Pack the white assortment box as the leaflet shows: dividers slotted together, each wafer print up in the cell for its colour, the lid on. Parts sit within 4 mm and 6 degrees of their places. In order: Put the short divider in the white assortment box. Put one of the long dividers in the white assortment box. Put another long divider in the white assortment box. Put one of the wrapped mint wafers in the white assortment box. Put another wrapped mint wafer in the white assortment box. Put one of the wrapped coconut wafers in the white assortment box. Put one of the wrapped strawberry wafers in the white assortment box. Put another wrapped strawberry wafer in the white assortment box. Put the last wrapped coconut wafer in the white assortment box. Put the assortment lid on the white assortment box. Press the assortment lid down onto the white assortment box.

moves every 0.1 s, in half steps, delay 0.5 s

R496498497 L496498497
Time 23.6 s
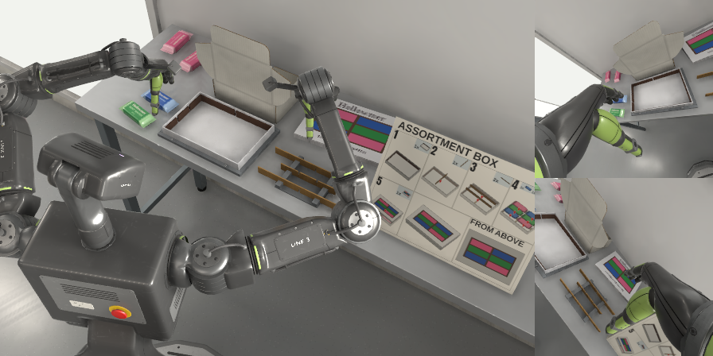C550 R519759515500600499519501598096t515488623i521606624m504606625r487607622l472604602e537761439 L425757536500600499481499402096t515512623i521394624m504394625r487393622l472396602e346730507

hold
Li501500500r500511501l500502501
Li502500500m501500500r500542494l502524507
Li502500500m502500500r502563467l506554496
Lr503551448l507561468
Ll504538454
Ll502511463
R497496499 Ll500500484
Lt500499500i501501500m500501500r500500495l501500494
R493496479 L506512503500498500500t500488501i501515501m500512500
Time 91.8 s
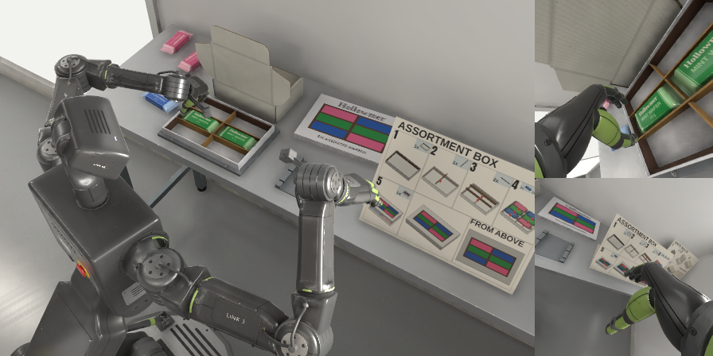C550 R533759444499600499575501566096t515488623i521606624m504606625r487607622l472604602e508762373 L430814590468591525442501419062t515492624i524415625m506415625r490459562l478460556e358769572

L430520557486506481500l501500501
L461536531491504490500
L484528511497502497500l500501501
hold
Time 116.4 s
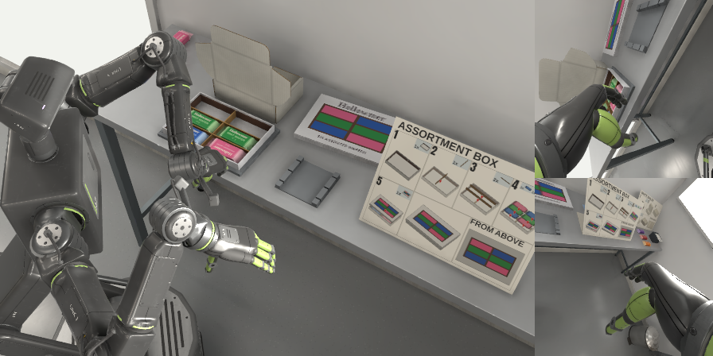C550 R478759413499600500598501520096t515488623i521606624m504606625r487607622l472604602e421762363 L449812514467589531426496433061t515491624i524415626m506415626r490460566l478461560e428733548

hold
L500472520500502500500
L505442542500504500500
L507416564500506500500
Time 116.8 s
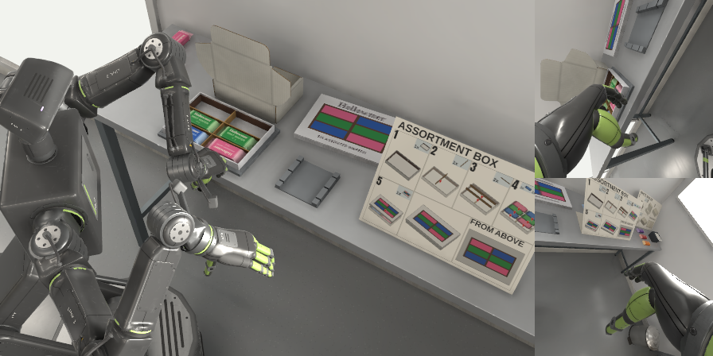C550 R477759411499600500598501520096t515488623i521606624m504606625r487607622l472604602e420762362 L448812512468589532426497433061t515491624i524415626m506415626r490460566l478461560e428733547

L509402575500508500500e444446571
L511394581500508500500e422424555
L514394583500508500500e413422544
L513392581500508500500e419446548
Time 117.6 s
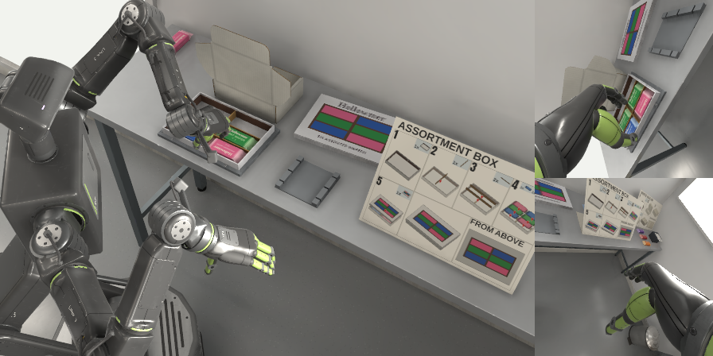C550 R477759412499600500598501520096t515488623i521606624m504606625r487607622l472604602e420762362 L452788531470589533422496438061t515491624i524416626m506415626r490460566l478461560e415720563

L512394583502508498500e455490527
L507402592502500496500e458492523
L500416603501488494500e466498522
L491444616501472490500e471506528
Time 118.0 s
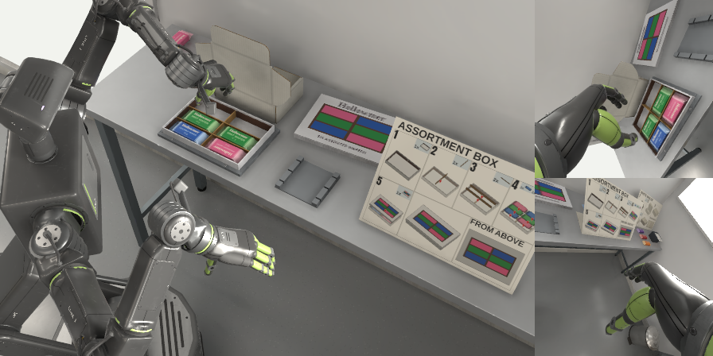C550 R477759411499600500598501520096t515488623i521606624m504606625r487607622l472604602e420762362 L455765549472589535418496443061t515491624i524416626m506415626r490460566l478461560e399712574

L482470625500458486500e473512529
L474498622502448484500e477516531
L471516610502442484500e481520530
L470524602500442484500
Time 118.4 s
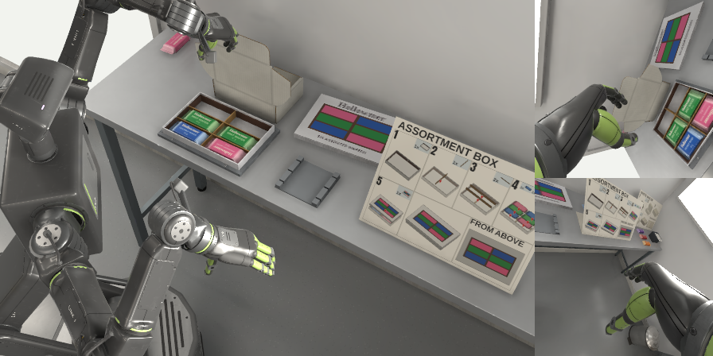C550 R477759411499600500598501520096t515488623i521606624m504606625r487607622l472604602e420762362 L458744567474590535417497444061t515491624i524416626m506415626r490460566l478461560e389710581

L469528598500442484500
L467530598500442484500
L467530598500442482500
L467530598500442482500
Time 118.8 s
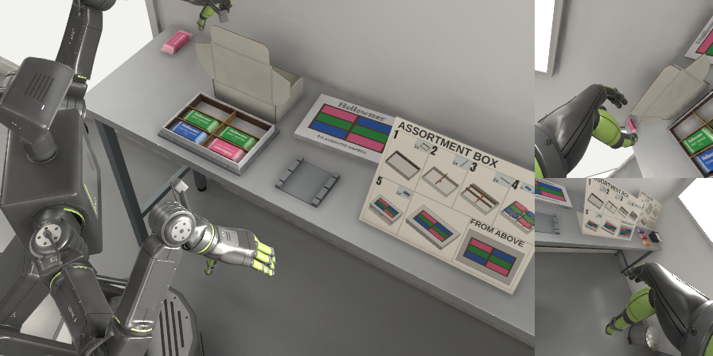C550 R477759412499600500598501520096t515488623i521606624m504606625r487607622l472604602e420762362 L454740592473592527439505421061t515491624i524416626m506415626r490460566l478461560e384713588

L469530598500442484500
L469530598500442484500
L467530596502442484500e510522513
L465530597502444484500e513520511
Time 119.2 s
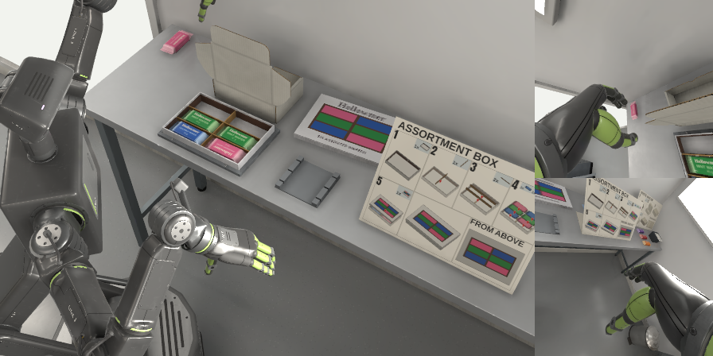C550 R477759411499600500598501520096t515488623i521606624m504606625r487607622l472604602e420762362 L448746613475596514480509403061t515491624i524416626m506415626r490460566l478461560e381719594

L465532597500444484500e521526508
L459544597500442484500e525534511
L453558594500444484500e520548518
L445576585501452488500
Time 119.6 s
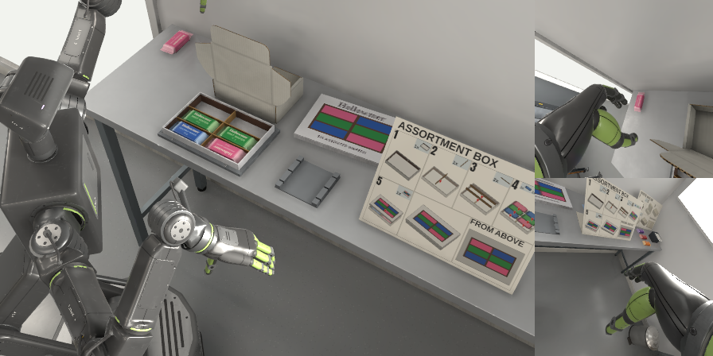C550 R477759412499600500598501520096t515488623i521606624m504606625r487607622l472604602e420762362 L442753634483598505524509403061t515491624i524416626m506415626r490460566l478461560e381725599

L438590572501462492500
L434600552501472494500
L432606536502482496500
L433610528502488500500
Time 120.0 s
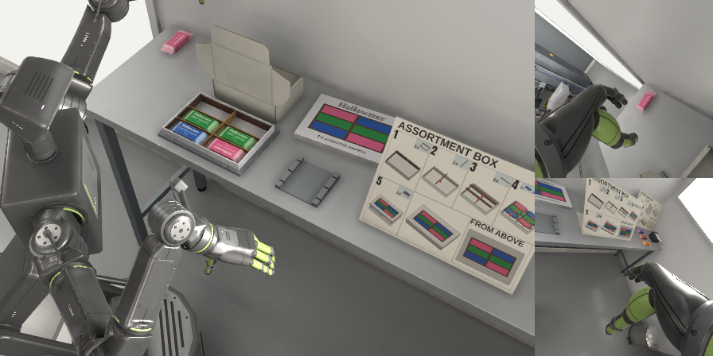C550 R477759412499600500598501520096t515488623i521606624m504606625r487607622l472604602e420762362 L434762655494600500563504423061t515491624i524416626m506415626r490460566l478461560e385731602

L434610524500490500500
L436608523500490500500
L442604521500490500500
L461586513500494500500e475546511
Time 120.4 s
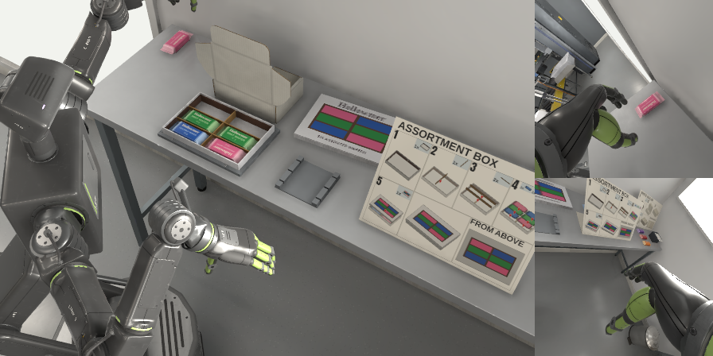C550 R477759412499600500598501520096t515488623i521606624m504606625r487607622l472604602e420762362 L421782669500600499581500442061t515491624i524416626m506415626r490460566l478461560e382743608

L480564504
L492534501
L498510498
hold
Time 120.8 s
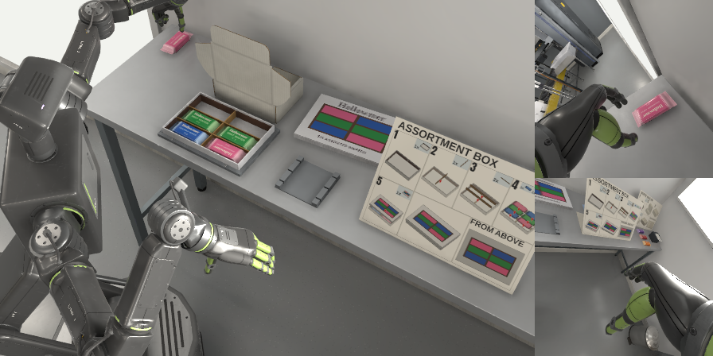C550 R477759412499600500598501520096t515488623i521606624m504606625r487607622l472604602e420762362 L408806675500600500586500448061t515491624i524416626m506415626r490460566l478461560e369755615

hold
hold
hold
hold
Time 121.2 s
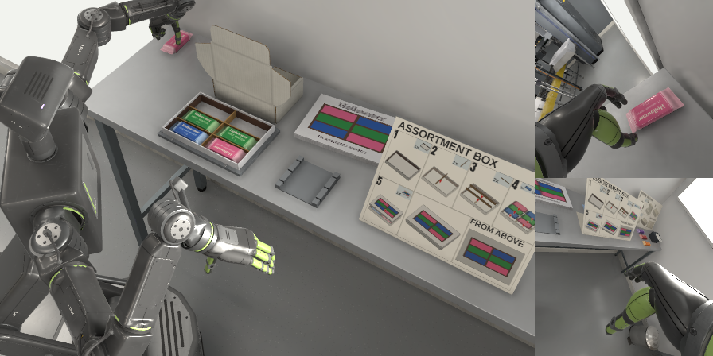C550 R477759412499600500598501520096t515488623i521606624m504606625r487607622l472604602e420762362 L404818676500600500586500450061t515491624i524416626m506415626r490460566l478461560e365762616

L500496496
hold
L500496496
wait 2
L502522514
L503546526
L502554520
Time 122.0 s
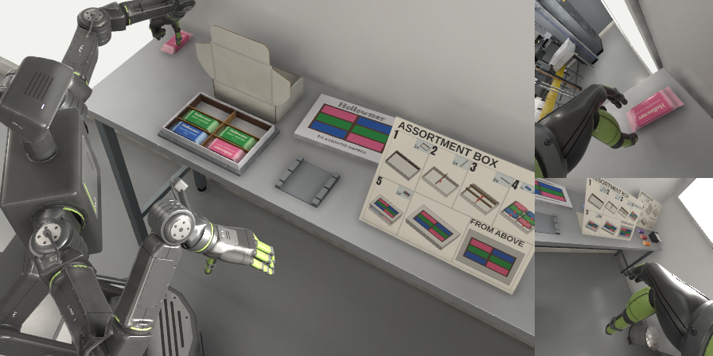C550 R477759412499600500598501520096t515488623i521606624m504606625r487607622l472604602e420762362 L404818676500600500586500450061t515491624i524416626m506415626r490460566l478461560e365762616

L501546508
L500526500
hold
hold
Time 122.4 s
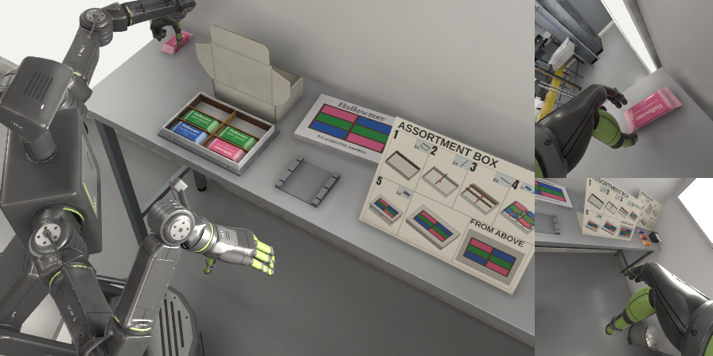C550 R477759412499600500598501520096t515488623i521606624m504606625r487607622l472604602e420762362 L404822678500600500587500450061t515491624i524416626m506415626r490460566l478461560e367762616

Lm500501500
L498498500
hold
hold
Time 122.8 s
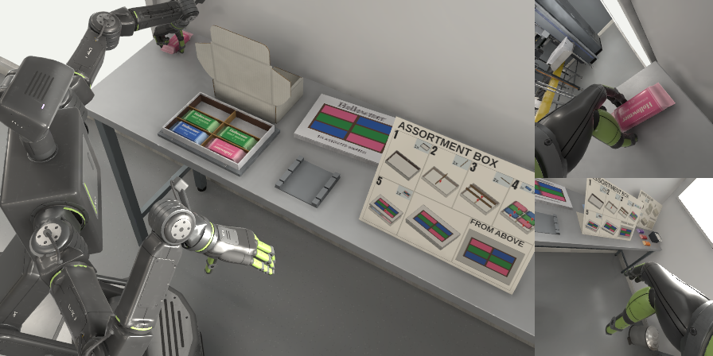C550 R477759412499600500598501520096t515488623i521606624m504606625r487607622l472604602e420762362 L405830680500600500587500450062t515491624i524416626m506415625r490460566l478461560e372765616

hold
Lt500495500i500504500m500505500
hold
Li500505500m500505500
Lt500496500i500505500m500505500
Lt500496500i500505500m500505500
Lt500496500i500505500m500505500
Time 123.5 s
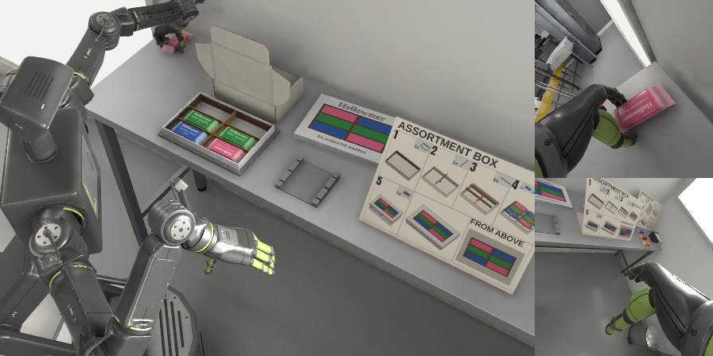C550 R477759412499600500598501520096t515488623i521606624m504606625r487607622l472604602e420762362 L405830680500600500587500450061t515491624i524416626m506415625r490460566l478461560e372765616

Lt500501500i500502500m500505500
Lt500494499i500503499m500503499
Lt501481497i499508499m500507498r500500497l501499498
Lt502469492i499513497m500512496
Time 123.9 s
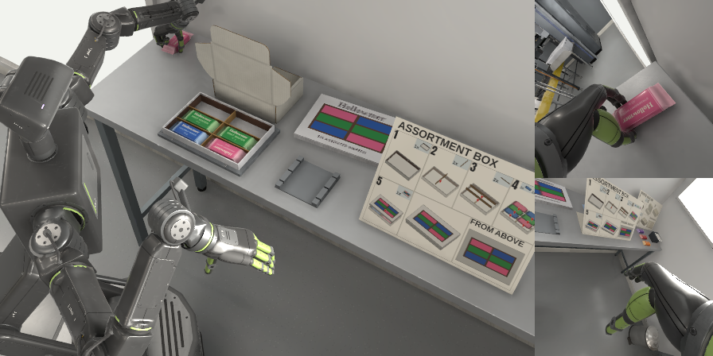C550 R477759412499600500598501520096t515488623i521606624m504606625r487607622l472604602e420762362 L405830680500600500586500450049t515486625i524422626m506422625r490460566l478461560e372765616

L498494498t502468492i499515497m500514496r500500497l501499497
L498488498t502468491i499517496m500516495r500500497l501500497
L498478498r500500497
L500468498r500500497l500500498
L492456497t503468491r500500497l500500498
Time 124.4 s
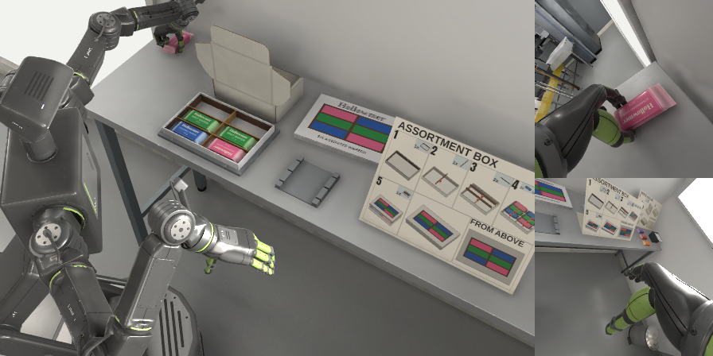C550 R477759412499600500598501520096t515488623i521606624m504606625r487607622l472604602e420762362 L405830680500600500586500450044t515484624i523424625m506425625r490460565l479461559e372765616

L479444494
L463450490r500499497l500499498
L448472488
L452490489
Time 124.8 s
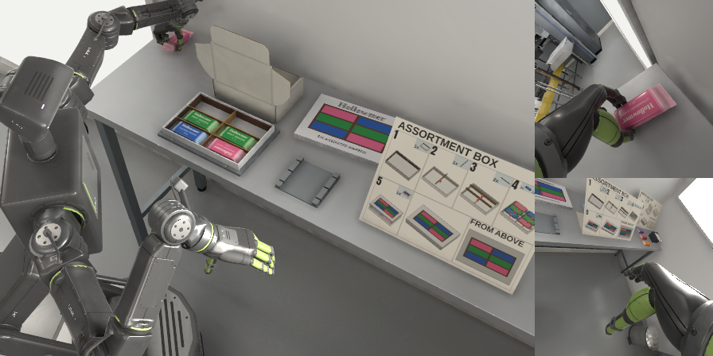C550 R477759412499600500598501520096t515488623i521606624m504606625r487607622l472604602e420762362 L405827680500600500587500450043t515483624i524425625m507425625r490460561l479460555e371764616

L475496495t504468491r500499499l500499498
hold
L502498498
Lr499499499
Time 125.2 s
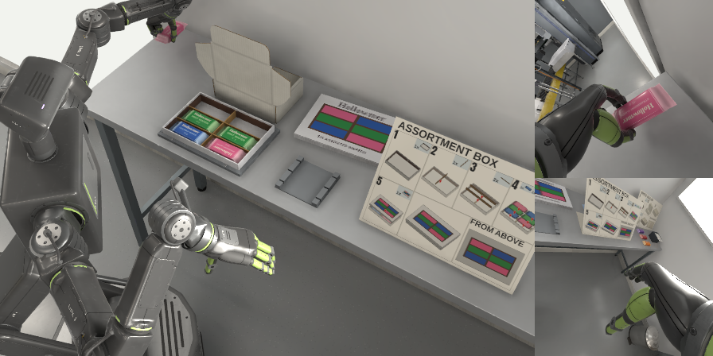C550 R477759412499600500598501520096t515488623i521606624m504606625r487607622l472604602e420762362 L399818679500600500586500450043t515483624i524425625m507425625r490459558l479460553e364763616

B503502505
B510508518
B520516536
L503504506500500500500 B529522552
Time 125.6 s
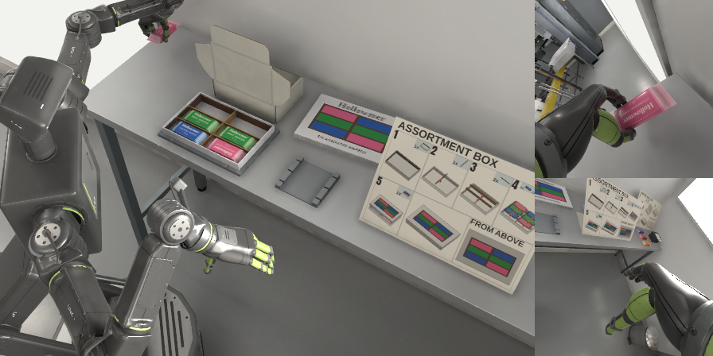C550 R477759412499600500598501520096t515488623i521606624m504606625r487607622l472604602e420762362 L395817678500600500586500450043t516483624i524425625m507425625r490458557l478458551e357764617

L507508510 B534526560
B535527560
B530524553
B522517539
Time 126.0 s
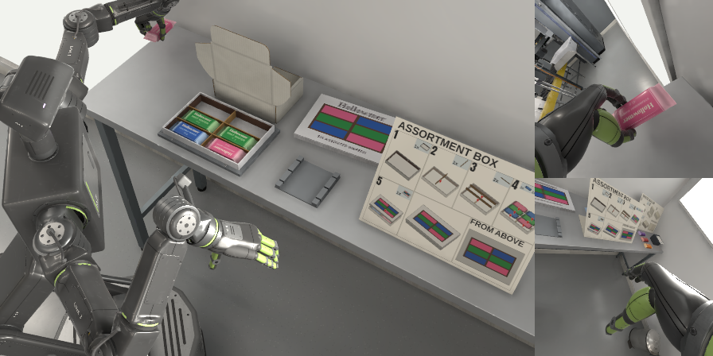C550 R480759417500600500597500523096t515488623i521606624m504606625r487607622l472604602e424762365 L389816680500600500588500453043t516483624i524425625m507425625r490458556l478458551e356764618

B511509520
hold
hold
hold
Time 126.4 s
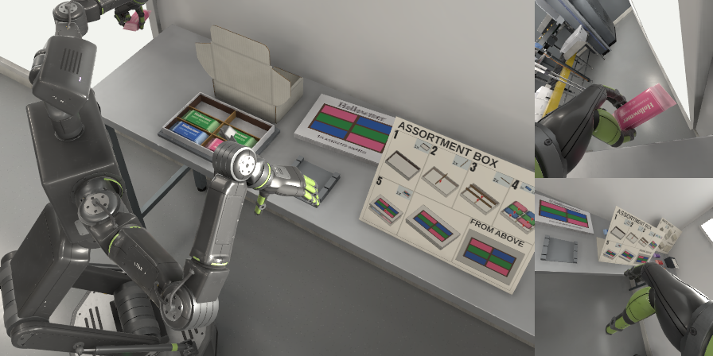C550 R503759455499600499592501539096t515488623i521606624m504606625r487607622l472604602e453762391 L367818698500600500595500469043t516483624i524425625m507425625r490458556l478458551e344764629

hold
hold
hold
hold
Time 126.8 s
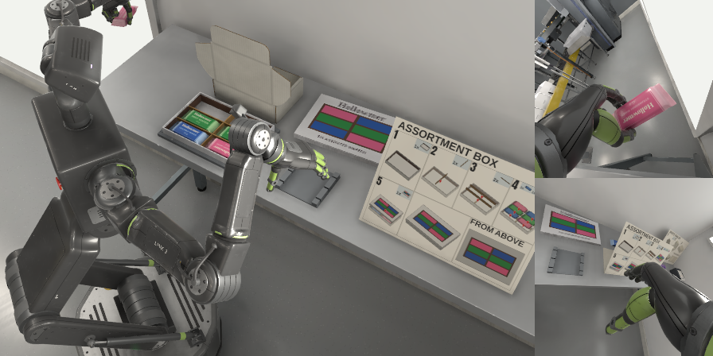C550 R506758466499600499590501544096t515488623i521606624m504606625r487607622l472604602e464762403 L358817702500600500596500474043t516483624i524425625m507425625r490458556l478458551e336765633

hold
hold
hold
B495497500
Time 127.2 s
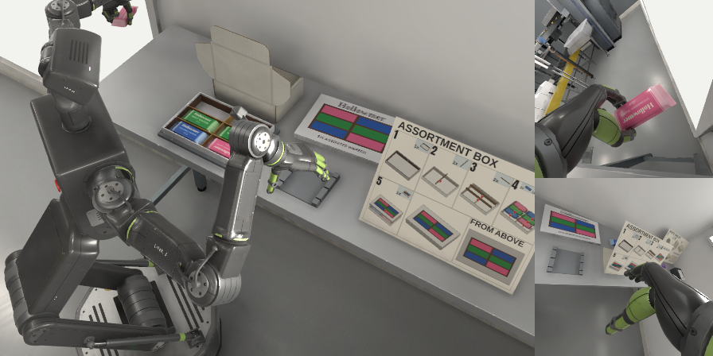C550 R507759466499600499590501544096t515488623i521606624m504606625r487607622l472604602e464762404 L359817702500600500596500474043t516483624i524425625m507425625r490458556l478458551e338764633

B483490500
B469482500
B460477500
B457475500
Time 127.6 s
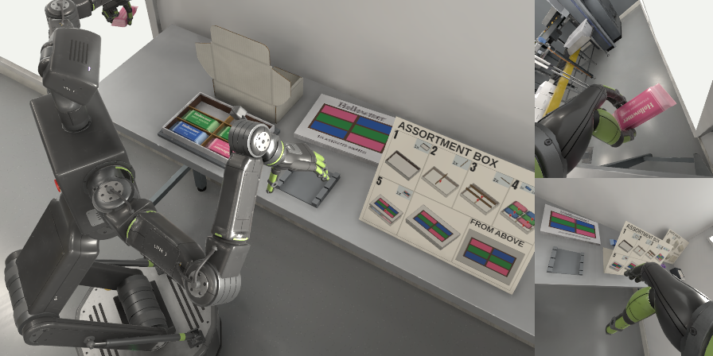C550 R506759466499600500590501544096t515488623i521606624m504606625r487607622l472604602e464762404 L359817702500600500596500474043t516483624i524425625m507425625r490458556l478458551e338764633

B460477500
B471483500
B486492500
hold
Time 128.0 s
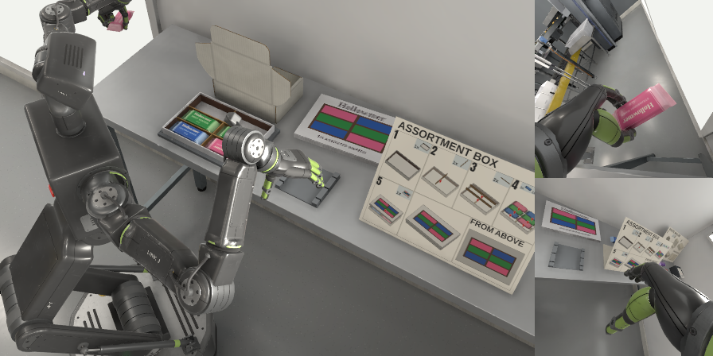C550 R501759459499600499590502544096t515488623i521606624m504606625r487607622l472604602e460762397 L354818694500600500596500474043t516483624i524425625m507425625r490458556l478458551e333765627

hold
hold
hold
hold
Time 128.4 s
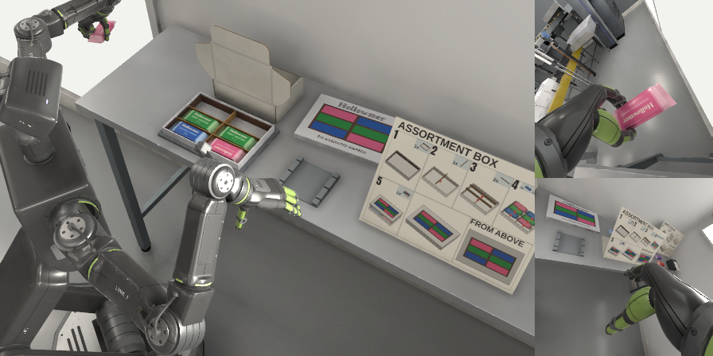C550 R490758441500600500590500544096t515488623i521606624m504606625r487607622l472604602e450762382 L342816677501600501596500474043t516483624i524425625m507425625r490458556l478458551e323764611

Lt504468491r500499500
hold
hold
hold
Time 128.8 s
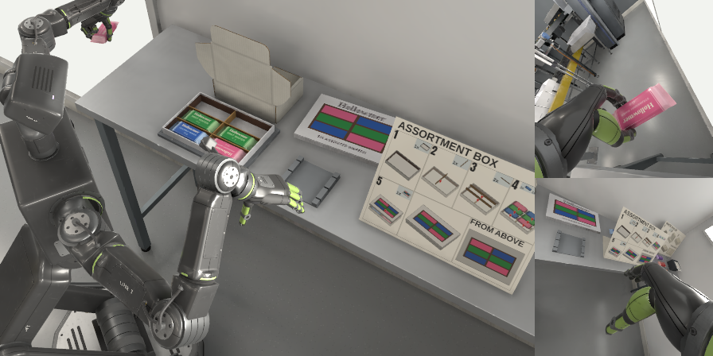C550 R492759445499600499590501544096t515488623i521606624m504606625r487607622l472604602e449762381 L344818680500600500596500474043t516483624i524425625m507425625r490458556l478458551e323764611

L524494475501520504500
L548488450505540511500
L562486436506552513500
L566486433504556515500
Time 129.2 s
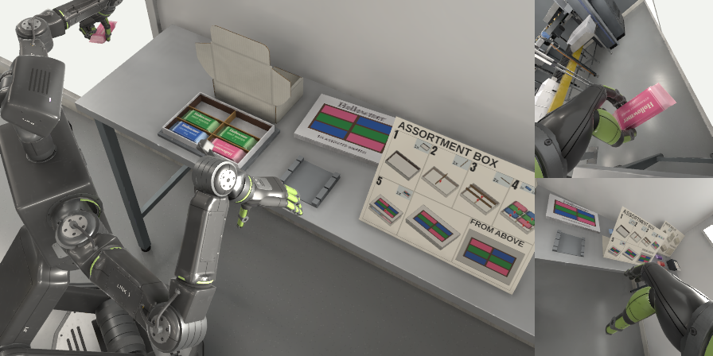C550 R491759443499600500590501544096t515488623i521606624m504606625r487607622l472604602e449762381 L344817679500600500596500474043t517483624i524425625m507425625r490457556l478458551e322764611

L571486431504558515500
L571488431504558515500
L569490431504558515500
L569488431504558515500
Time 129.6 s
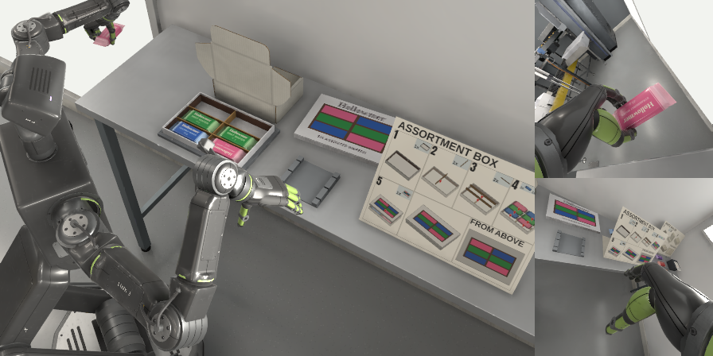C550 R491759444499600499590501544096t515488623i521606624m504606625r487607622l472604602e449762381 L350816673495600503589505456043t517483624i524425625m507425625r490457556l478458551e319766610

L569488429504558513500
L569488429502558512500
L569488431502558514500
L566488433504560515500
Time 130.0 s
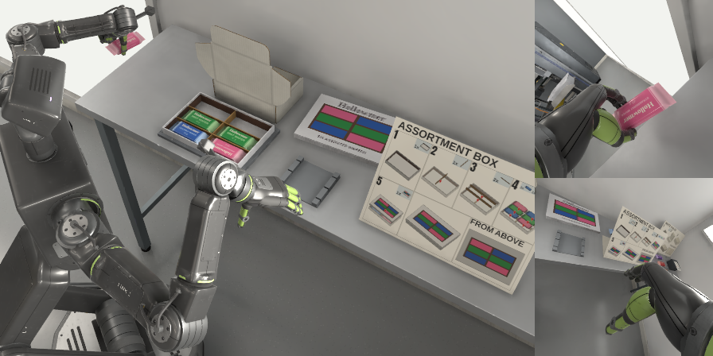C550 R491759443499600500590501544096t515488623i521606624m504606625r487607622l472604602e449762381 L365814659486599510562516423043t517483624i524425625m507425625r490457556l478458551e315768608

L567488431504560513500
L567488431504558513500e523482505
L567488431504558513500e527474506
L569488431504558513500e533474507
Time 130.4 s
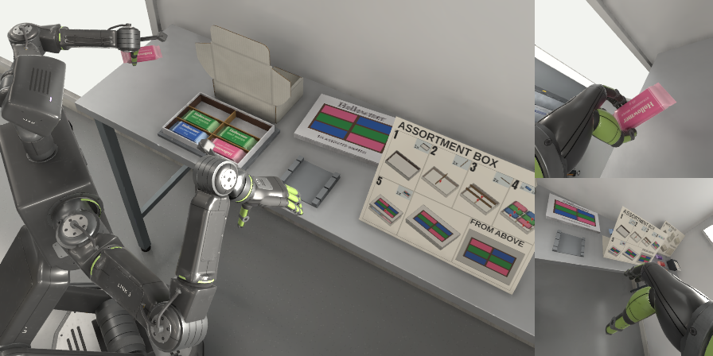C550 R491759443499600500590501544096t515488623i521606624m504606625r487607622l472604602e449762381 L380812645482597519521523405043t517483624i524425625m507425625r490457556l478458551e316768609

L575488426504556513500
L586488422504552515500
L598488421504536515500t501468491
L608488425502518512500
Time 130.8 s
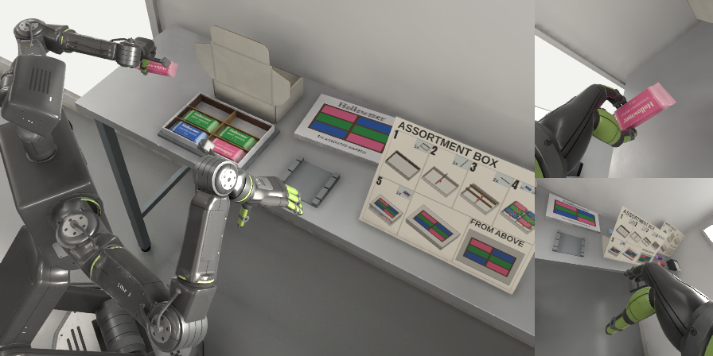C550 R491759443499600500590501544096t515488623i521606624m504606625r487607622l472604602e449762381 L394809630483594530476526407043t517483624i524425625m507425625r490457556l478458551e321765610

L613490430503500510500e667450476
L606496437503490508500e659460460
L575514454501490504500e617484462
L542530474500494502500
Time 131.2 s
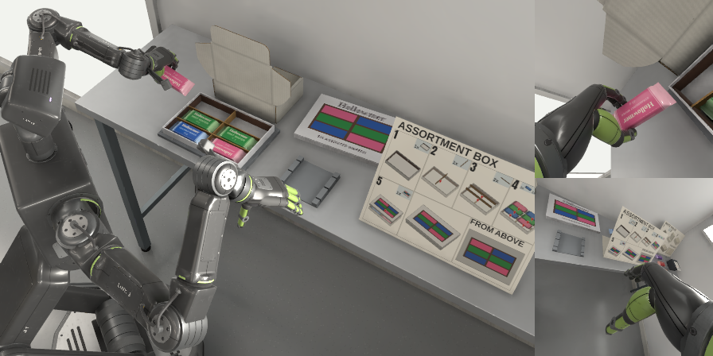C550 R491759443499600500590501544096t515488623i521606624m504606625r487607622l472604602e449762381 L412807615487591540439524424043t517483624i524425625m507425625r490457556l478458551e332758612

L513524492
L500510500
hold
L498498500
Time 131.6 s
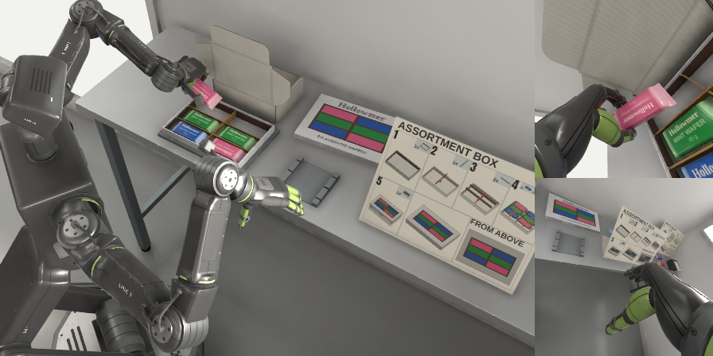C550 R492759443499600500590501544096t515488623i521606624m504606625r487607622l472604602e449762381 L435806601480589541438521425043t516483624i524425625m507425625r490457556l478458551e366748608

hold
hold
hold
hold
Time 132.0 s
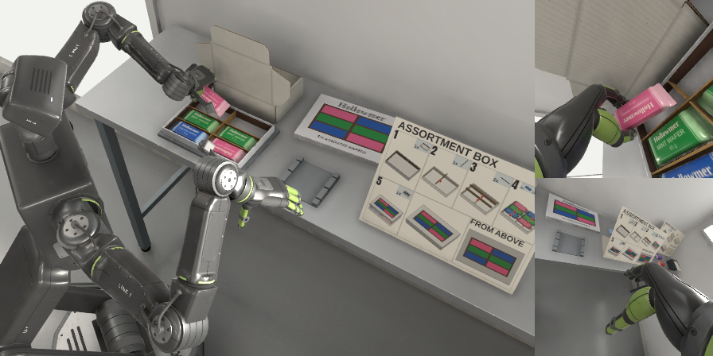C550 R491759443499600500590501544096t515488623i521606624m504606625r487607622l472604602e449762381 L438811599478589541439520423043t516483624i524425625m507425625r490457556l478458551e375749605

hold
hold
L495498503
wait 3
L501516504500500502500
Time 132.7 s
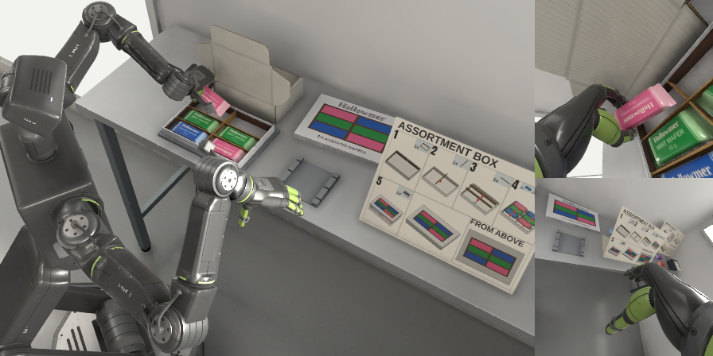C550 R491759443499600500590501544096t515488623i521606624m504606625r487607622l472604602e449762381 L439811599479589541439520424043t516483624i524425625m507425625r490457556l478458551e375749605

L503532508499502504500
L503536507
L502528502
L502522498498500500500
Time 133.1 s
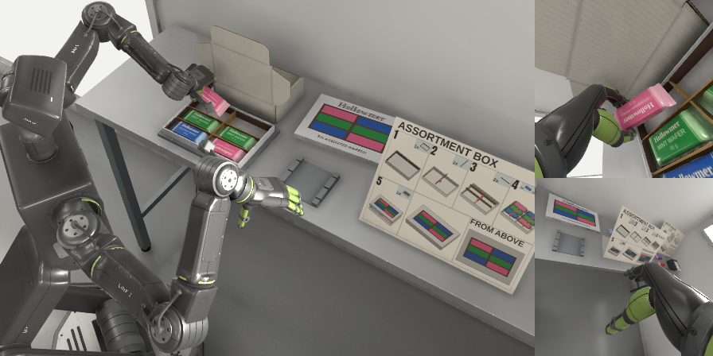C550 R492759443499600500590501544096t515488623i521606624m504606625r487607622l472604602e449762381 L438811599479589541439520424043t516483624i524425625m507425625r490457556l478458551e375749605

L503516496
L500510498
hold
hold
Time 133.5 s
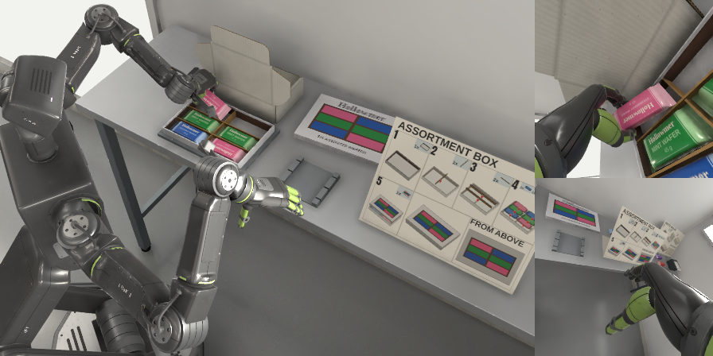C550 R492759443499600500590501544096t515488623i521606624m504606625r487607622l472604602e449762381 L439816600477588541438519424043t516483624i524425625m507425625r490457556l478458551e376752605

hold
L496496501t501483497i499508499m499508498
L498494502t499500500i500501500m500501500
L498494500t500502500i500498500m500498500
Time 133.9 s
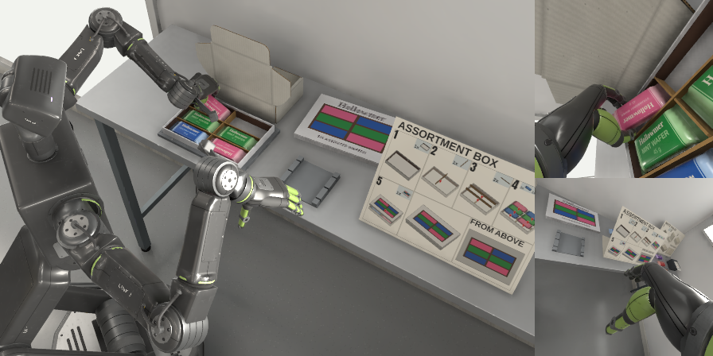C550 R492759443499600500590501544096t515488623i521606624m504606625r487607622l472604602e449762381 L440820599477589540438518424043t516483624i524425625m507425625r490457556l478458551e378754605

L498496500t500504500i500496500m500496500
Lt500508500i500490500m500490500r500501502l500501501
L496494499t500508500i500491500m500491500r500500504l501503503
L485470490t499504500i500495500m500495500r500501504l501502505e492480499
L471448480r500503504e484470500
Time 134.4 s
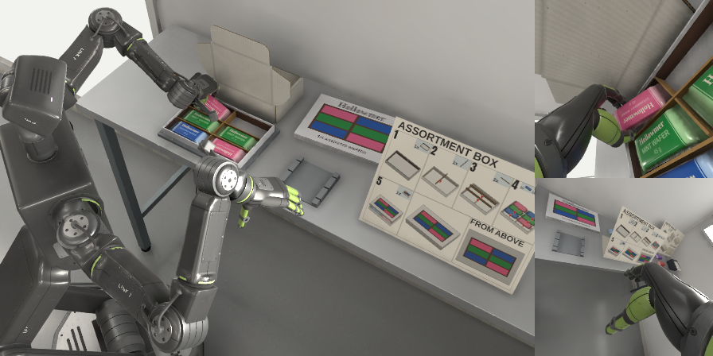C550 R492759443499600500590501544096t515488623i521606624m504606625r487607622l472604602e449762381 L440820600477589540438518424045t516484624i524424625m507425625r490457556l478458551e377754605

L453456473t499499500i499501500r500503504l500500502e477478505
L443480474t500499500r500501505l500499503e477490507
L460496484t500499500
Lr500500502
